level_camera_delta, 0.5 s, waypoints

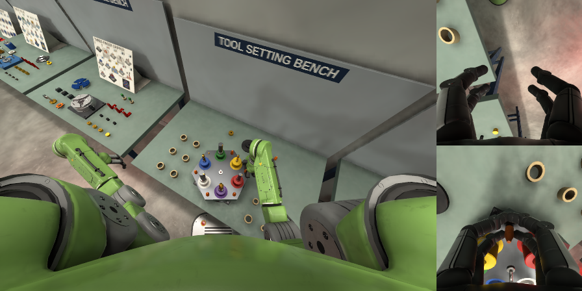R 171 768 279, 0 100 0, 0 0 -100, 0, tips 18 -7 143, 18 3 142, -18 13 145, -18 -14 146. L -534 710 261, 0 100 0, -71 0 -71, 71, tips 18 43 146, 18 -43 147, -18 -43 147, -18 43 147. Base. Head 0 60. Camera 871, 0 87 50, 100 0 0

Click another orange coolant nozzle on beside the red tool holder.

R501511500t500515492i500479488m500468482r500532482 L500500500500500500501i500500500m500500500r500500500 B500500500
